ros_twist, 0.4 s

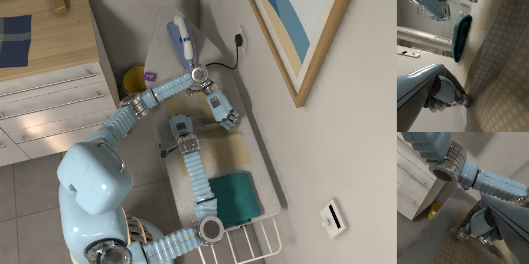R 383 307 903, 0 0 -100, 1 100 0, 0, tips 16 76 127, 19 90 126, 7 72 69, -9 65 58, -22 62 51. L 610 288 898, 57 -2 -82, 1 100 -2, 0, tips 18 -77 127, 19 -91 124, 6 -63 79, -10 -65 57, -22 -63 51. Camera 289 -427 2337, 11 44 -89, 97 -26 -1

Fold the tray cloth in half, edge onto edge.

right_twist: {linear: {x: 0.001, y: 0.029, z: 0.135}, angular: {x: 0.00, y: 0.00, z: 0.00}}
right_gripper: {position: 0.000}
right_thumb: {thumb_x: 0.000, thumb_y: 0.000, thumb_z: 0.000}
right_index: {index_x: 0.000, index_y: 0.000, index_z: 0.000}
right_middle: {middle_x: 0.000, middle_y: 0.000, middle_z: 0.000}
right_ring: {ring_x: 0.000, ring_y: 0.000, ring_z: 0.000}
right_little: {little_x: 0.000, little_y: 0.000, little_z: 0.000}
left_twist: {linear: {x: -0.001, y: 0.031, z: 0.136}, angular: {x: 0.00, y: 0.00, z: 0.00}}
left_gripper: {position: 0.000}
left_thumb: {thumb_x: -0.002, thumb_y: 0.023, thumb_z: 0.009}
left_index: {index_x: -0.004, index_y: -0.025, index_z: 0.011}
left_middle: {middle_x: 0.000, middle_y: 0.000, middle_z: 0.000}
left_ring: {ring_x: -0.002, ring_y: 0.001, ring_z: -0.002}
left_little: {little_x: -0.002, little_y: -0.002, little_z: -0.004}
